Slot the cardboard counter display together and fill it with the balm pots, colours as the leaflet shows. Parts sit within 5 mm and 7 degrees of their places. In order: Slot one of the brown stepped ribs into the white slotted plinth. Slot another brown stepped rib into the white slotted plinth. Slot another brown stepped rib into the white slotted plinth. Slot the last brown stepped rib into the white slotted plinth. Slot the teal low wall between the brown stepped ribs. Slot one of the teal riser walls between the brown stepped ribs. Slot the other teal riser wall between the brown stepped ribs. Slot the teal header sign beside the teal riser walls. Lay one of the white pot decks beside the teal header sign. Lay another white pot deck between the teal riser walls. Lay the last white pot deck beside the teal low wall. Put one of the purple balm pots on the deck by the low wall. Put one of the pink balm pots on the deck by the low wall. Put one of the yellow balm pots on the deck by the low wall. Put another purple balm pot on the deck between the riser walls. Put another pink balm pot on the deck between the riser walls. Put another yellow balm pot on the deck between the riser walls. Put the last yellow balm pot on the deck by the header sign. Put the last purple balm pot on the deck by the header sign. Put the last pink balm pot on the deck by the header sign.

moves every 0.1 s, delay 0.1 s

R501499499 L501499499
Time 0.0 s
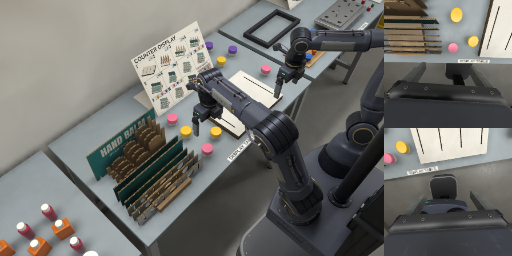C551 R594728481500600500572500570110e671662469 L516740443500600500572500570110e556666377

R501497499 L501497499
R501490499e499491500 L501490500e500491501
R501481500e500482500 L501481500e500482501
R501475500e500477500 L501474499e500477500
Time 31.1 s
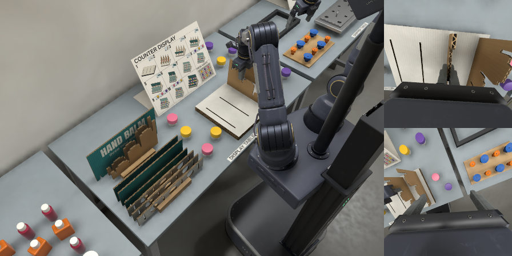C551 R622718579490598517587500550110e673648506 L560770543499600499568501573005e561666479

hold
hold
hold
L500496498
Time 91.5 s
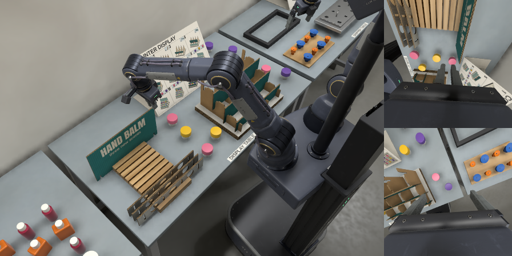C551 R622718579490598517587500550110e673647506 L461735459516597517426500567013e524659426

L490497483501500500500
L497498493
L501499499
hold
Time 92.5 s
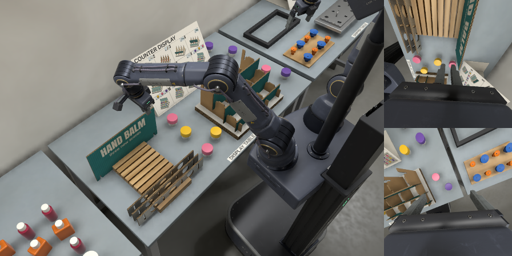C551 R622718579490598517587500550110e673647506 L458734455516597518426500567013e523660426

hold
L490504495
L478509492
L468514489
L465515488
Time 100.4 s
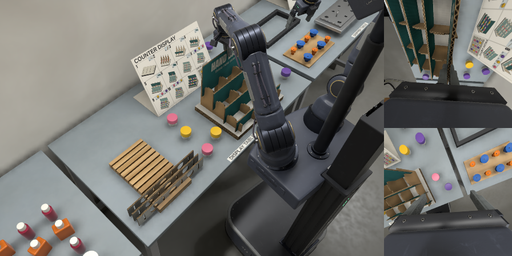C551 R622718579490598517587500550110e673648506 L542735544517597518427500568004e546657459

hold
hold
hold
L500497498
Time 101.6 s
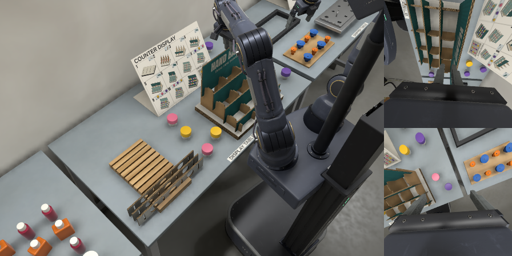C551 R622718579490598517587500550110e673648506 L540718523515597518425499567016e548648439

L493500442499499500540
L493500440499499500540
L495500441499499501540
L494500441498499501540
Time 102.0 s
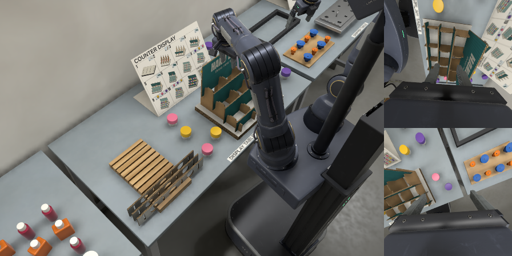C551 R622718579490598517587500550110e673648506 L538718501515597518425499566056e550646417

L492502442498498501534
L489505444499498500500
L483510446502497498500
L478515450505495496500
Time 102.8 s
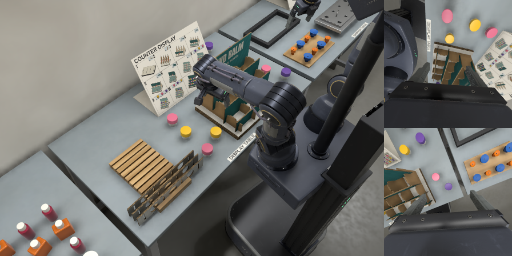C551 R622718579490598517587500550110e673648506 L521730462522591535416499555090e559651389

L468529467513491492500
L473527466512490492500
L479522469510487496500
L484517474508484500500
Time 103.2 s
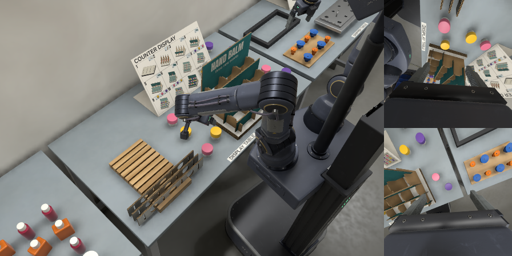C551 R622718579490598517587500550110e673648506 L509742449524581554409500541090e556648398

L488515475508482501500
L490515475508481501500
L491514474507481501500
L493514473507482500500
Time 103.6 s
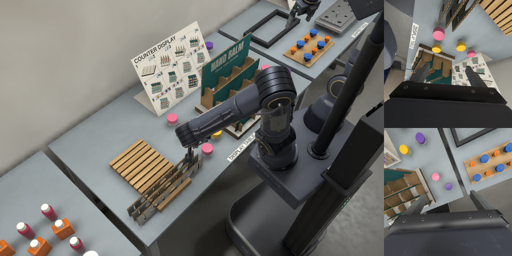C551 R622718579490598517587500550110e673648506 L505748439507574567401495515090e555648400

L494513473507482500500
L494513473507482500500
L494513471507482500500
L493513471507482501500
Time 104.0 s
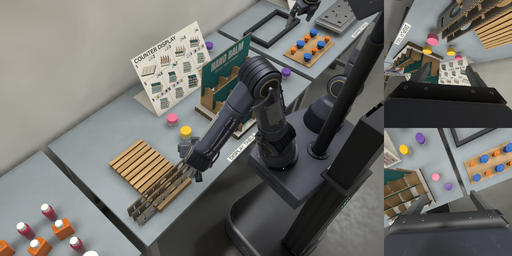C551 R622718579490598517587500550110e673648506 L502753427489567573401495489090e542649413

L493514470507481501500
L494514472508481501500
L495515473508481500500
L495517475508481500500
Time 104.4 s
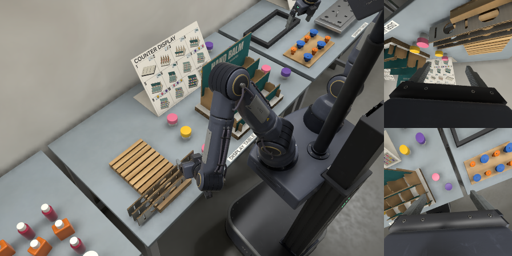C551 R622718579490598517587500550110e673648506 L499760415467558574408497462090e524660414

L495521478507482501500
L495526480507482502500
L495533483507482504500
L496538487507482505500e465556474
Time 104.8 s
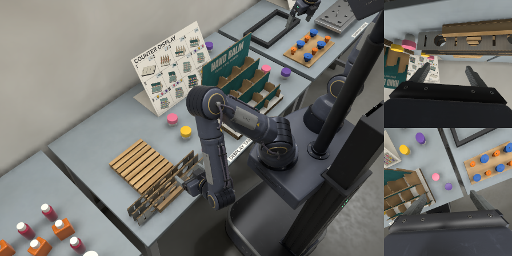C551 R622718579490598517587500550110e673648506 L497773407444548568423500437090e509677406

L498538492505484504500e475552474
L499532496504487503500e488537473
L500518499502492502500e497519480
hold
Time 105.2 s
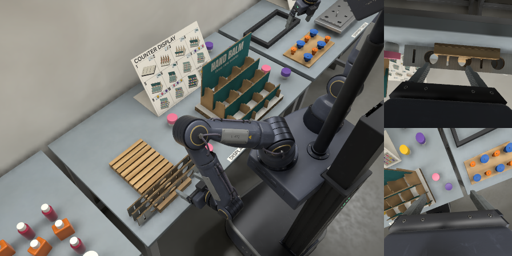C551 R622718579490598517587500550110e673648506 L496784405432542560433500425090e502693395

hold
L501500500
L500500501
L494503506
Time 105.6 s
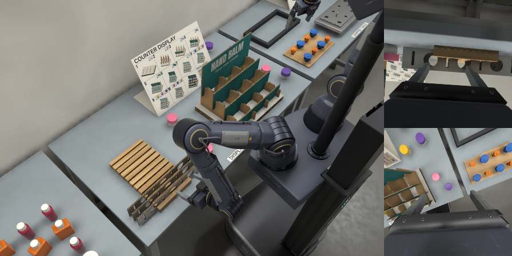C551 R622718579490598517587500550110e673647506 L496784405432543560434500425090e502693395

L488507512
L486509514
L487508513500501500460
L492504508500501501460
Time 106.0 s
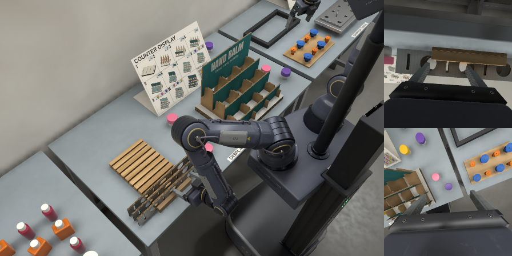C551 R622718579490598517587500550110e673647506 L490787410433543561433500426090e500694399

L497502503500500500460
L500500500500499500460
L501499500500500500460
L501499500500500501490
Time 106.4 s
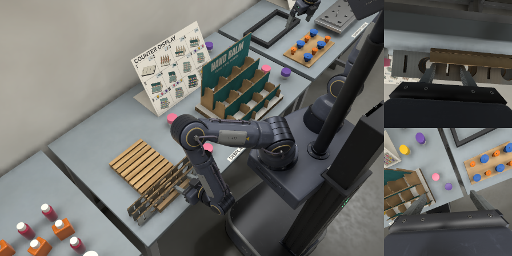C551 R622718579490598517587500550110e673647506 L489788411433543561433500426058e500694400

L501499500500500500490
L501499499500500500490
hold
hold
hold
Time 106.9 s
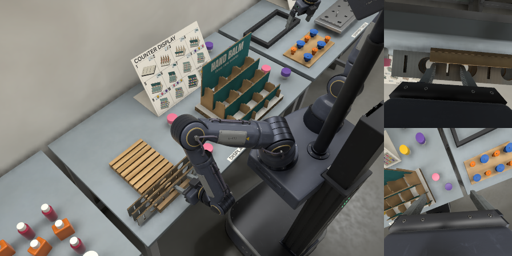C551 R622718579490598517587500550110e673647506 L489788411433542561433500426058e500694400

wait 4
L502499501
hold
hold
hold
L501486500
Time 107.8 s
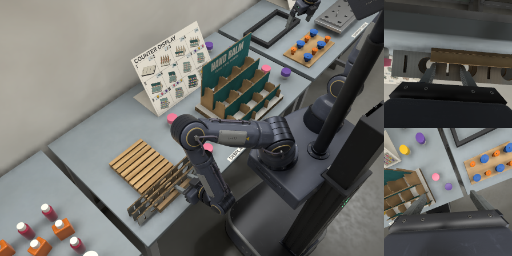C551 R622718579490598517587500550110e673647506 L490788412433542561433500426058e500694400

L501472500
L502460500
L503457500500501500500
L505456501499506499500
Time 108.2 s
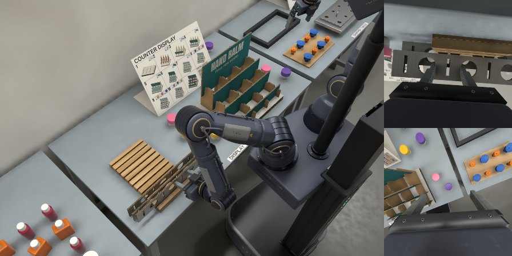C551 R622718579490598517587500550110e673647506 L490776412433543560433500426058e509678403

L508460503497511497500
L512464505494515495500
L514467506493517495500
L516471509493518495500
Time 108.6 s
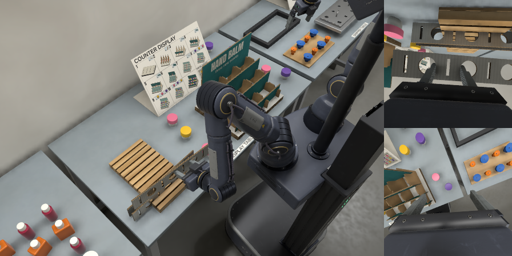C551 R622718579490598517587500550110e673647506 L493760413446550568422500438058e528658407

L516476511493518495500
L514482511492518497500
L512488510491517499500
L511492510491517500500
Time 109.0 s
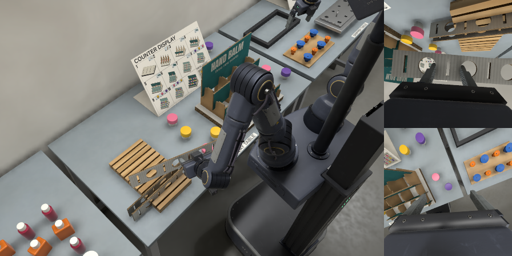C551 R622718579490598517587500550110e673647506 L499751418467560573409498460058e547649405

L511492511491517501500
L511493512490518501500
L511494513491518501500
L512496514491518500500
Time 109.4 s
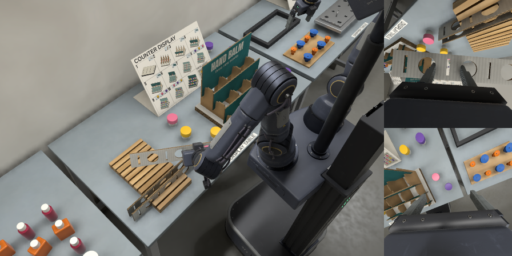C551 R622718579490598517587500550110e673647506 L503748423484570570401494484058e559646402

L512496514491517500500
L512496514491517500500
L512497514491517501500
L512497514491518501500
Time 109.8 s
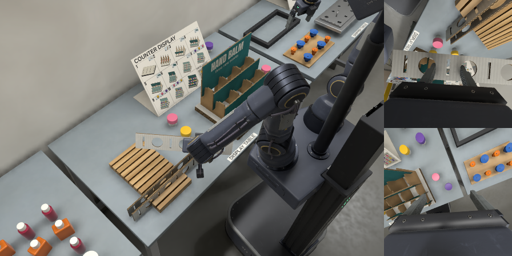C551 R622718579490598517587500550110e673647506 L508747429501578562401493510058e564646399

L512497513491518500500
L513498512491518500500
L513498512491517500500
L513498512491517501500
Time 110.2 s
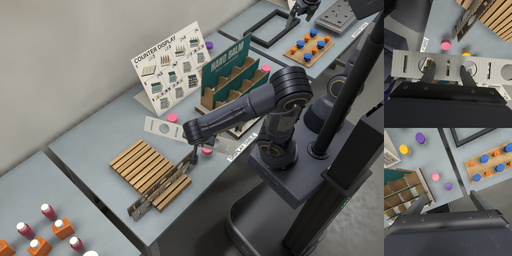C551 R622718579490598517587500550110e673647506 L513746434514586549407496535058e565646397

L513498511491517501500
L513499511493517503500
L513499511494518506500
L512499511496517508500
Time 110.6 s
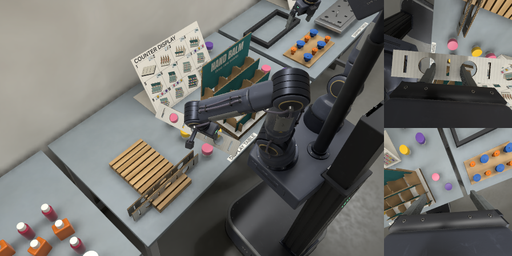C551 R622718579490598517587500550110e673647506 L518745440522592532420498560058e565647396

L512498511496518509500
L512499510497517508500
L513500510497517508500
L513500510496517508500
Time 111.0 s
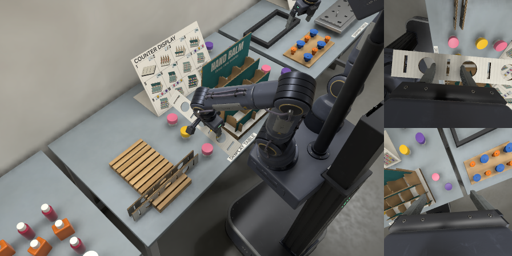C551 R622718579490598517587500550110e673647506 L523745444518596523436493576058e568648393

L513500510496517509500
L513500510496517509500
L513500509497517508500
L512501509497517508500
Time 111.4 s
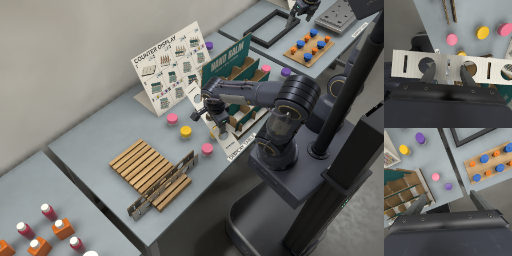C551 R622718579490598517587500550110e673647506 L528745449510599514458492590058e568648391

L511501510496517508500
L511500511496517508500
L510500511496517508500
L509500512497518508500
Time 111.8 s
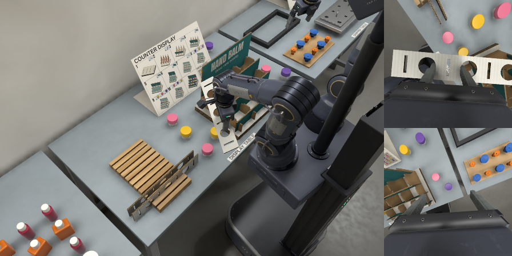C551 R622718579490598517587500550110e673647506 L532746453501600507482494598058e566649391

L508500513497517508500
L508500515497517508500
L508501519498517508500
L509501532500518509500
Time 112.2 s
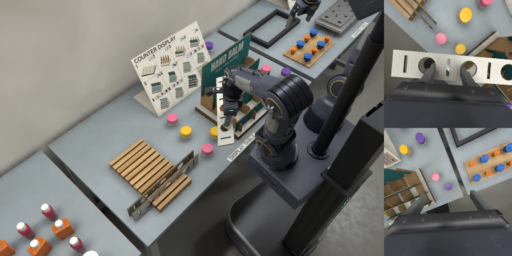C551 R622718579490598517587500550110e673647506 L535746459490599503508498600058e561648394

L510500546503518509500
L506500555504517508500
L502500559504517507500
L500500559505518508500
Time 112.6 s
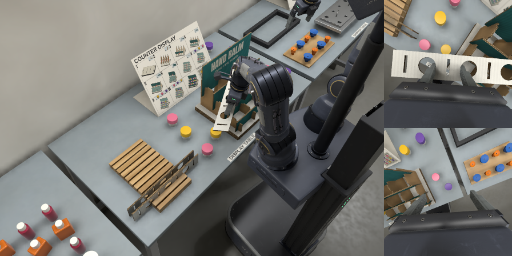C551 R622718579490598517587500550110e673647506 L538746479479597509533498594058e548647410

L499500558505517508500
L499500558505517508500
L499500559505517508500
L501504557505516508500
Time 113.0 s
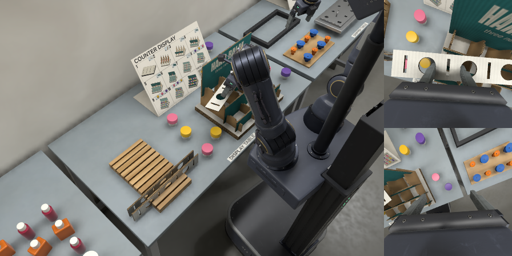C551 R622718579490598517587500550110e673647506 L538747504473594520555498583058e540650429

L503509553504514507500
L505515544502509504500
L505517532501503502500
L503512516
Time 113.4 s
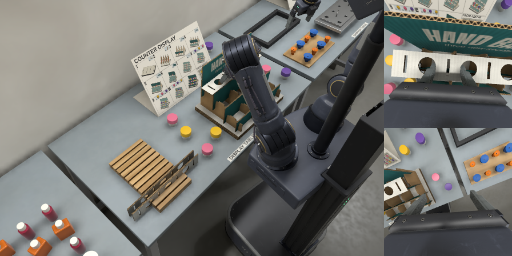C551 R622718579490598517587500550110e673647506 L539752525470591529568500573058e537655447

hold
hold
L499499498
hold
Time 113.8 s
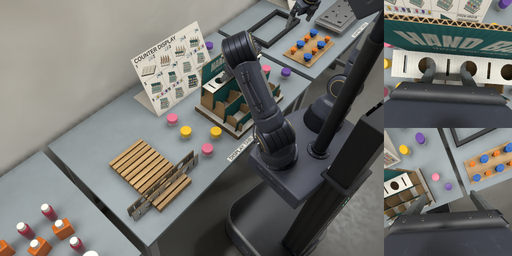C551 R622718579490598517587500550110e673647506 L540754527469591529568500573058e537656449

L496501501
L494503502
L495506501
L498508499
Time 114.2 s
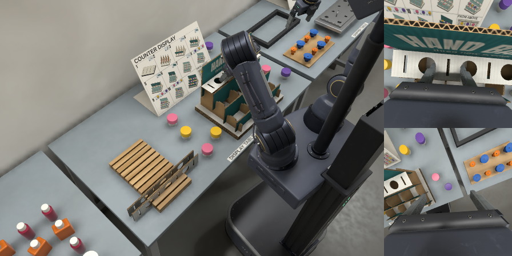C551 R622718579490598517587500550110e673647506 L538755528469591529568500573058e537657450

L500508498
L501507499
L501505499
L501504498
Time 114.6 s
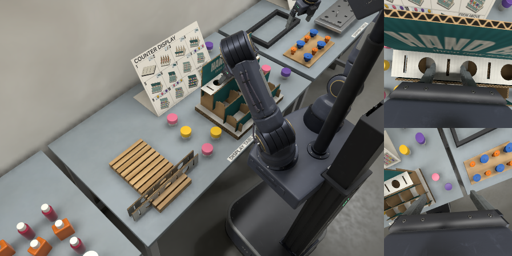C551 R622718579490598517587500550110e673647506 L538758528469591529568500573058e536658452

hold
hold
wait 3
L499499498
hold
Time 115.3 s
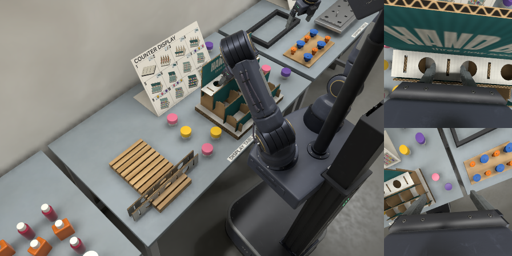C551 R622718579490598517587500550110e673647506 L538759528469591529568500573058e536658452

hold
hold
L500501499
L500502499500500500530
hold
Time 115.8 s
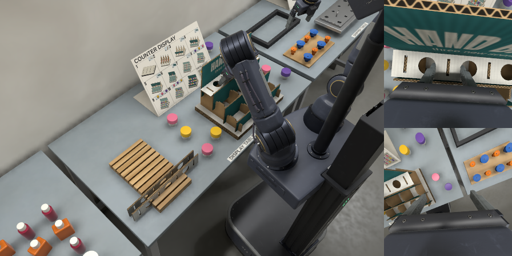C551 R622718579490598517587500550110e673647506 L538759528469591529568500573058e536658452

hold
hold
hold
hold
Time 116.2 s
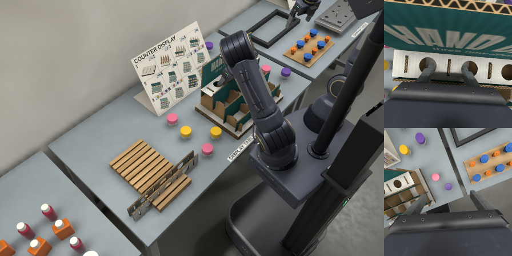C551 R622718579490598517587500550110e673647506 L538760528469591529568500573082e536658452

hold
hold
L501497499
L503484496
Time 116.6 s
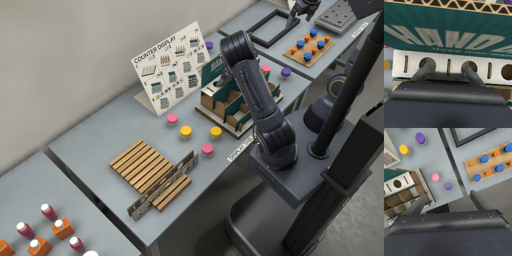C551 R622718579490598517587500550110e673647506 L538759528469591529568500573088e536658452

L505471491500499500500
L502468479499495499500
L498474468499489498500
L492485458499484497500
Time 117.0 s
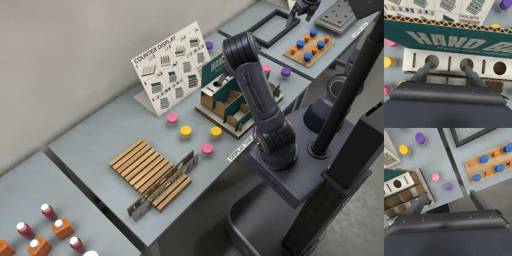C551 R622718579490598517587500550110e673647506 L539749522469591527565500576088e539653441

L489491451498481496503
L487495449498481495500
L488495448498480495500
L488495448498480496500
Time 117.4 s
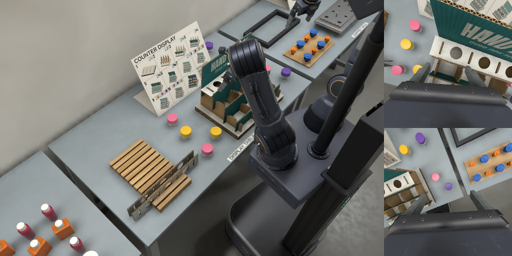C551 R622718579490598517587500550110e673647506 L534745500469594515539498592091e542649425

L489494449498480496500
L488495450498480496500
L487495450498480496500
L484496453498481496500
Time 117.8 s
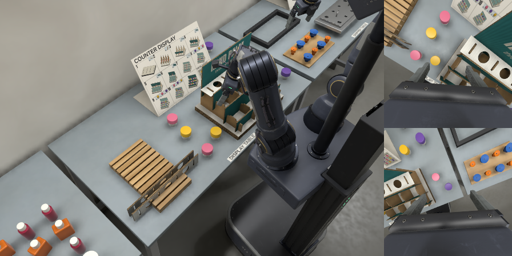C551 R622718579490598517587500550110e673647506 L530744482471595506515498599091e549647409

L483497456499481495500
L487498471503483493500
L492498483507484492500
L495499490509485491500
